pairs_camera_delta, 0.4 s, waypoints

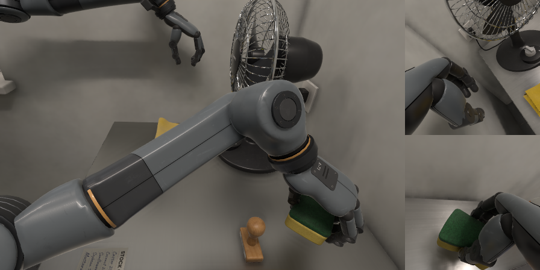R 193 132 396, 6 72 69, 85 32 -42, 46, tips 17 16 124, 26 78 125, 6 79 124, -15 77 121. L -51 -232 717, -6 83 55, -100 -2 -8, 30, tips 17 -24 123, 26 -70 125, 6 -70 124, -15 -70 121. Camera 403, 6 -84 -55

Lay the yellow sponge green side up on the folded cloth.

R: position x=-9 y=-5 z=+3 rotation rx=+0.0 ry=-0.1 rz=+0.1 grip=-12 thumb thumb_x=+0 thumb_y=+3 thumb_z=+0 index index_x=+0 index_y=-1 index_z=+0 middle middle_x=+0 middle_y=-1 middle_z=-1 ring ring_x=+0 ring_y=-4 ring_z=+0 | L: position x=+1 y=+0 z=+0 grip=+1 thumb thumb_x=+0 thumb_y=+1 thumb_z=+0 index index_x=+0 index_y=+0 index_z=+0 middle middle_x=+0 middle_y=+0 middle_z=+0 ring ring_x=+0 ring_y=+0 ring_z=+0
